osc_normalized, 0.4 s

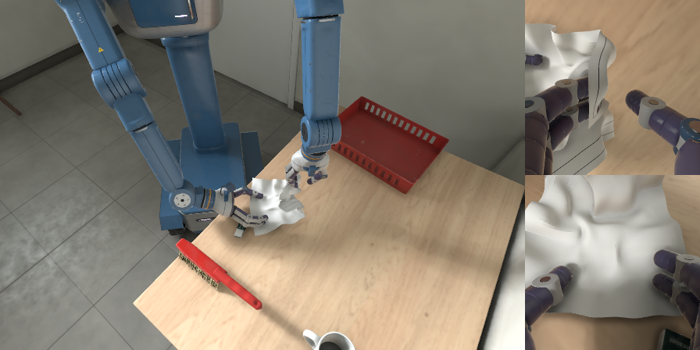R 526 192 16, 6 92 -40, 99 -2 11, 72, tips 0 -45 146, 12 44 147, -12 44 147. L 515 320 115, -15 -3 -99, 11 99 -5, 22, tips 0 20 145, 12 -19 147, -12 -19 147. Camera 997 153 799, -60 6 -80, 13 99 -2

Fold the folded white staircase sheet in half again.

[0.000, 0.000, 0.000, 0.000, 0.000, 0.000, -0.15, 0.000, 0.000, 0.000, 0.000, 0.000, 0.000, 0.000, -0.006, 0.004, 0.001, 0.000, 0.085, 0.000, 0.000, 0.000, 0.64, 0.000, 0.000, 0.000, 0.000, 0.000, 0.000, 0.000, 0.000, 0.000]
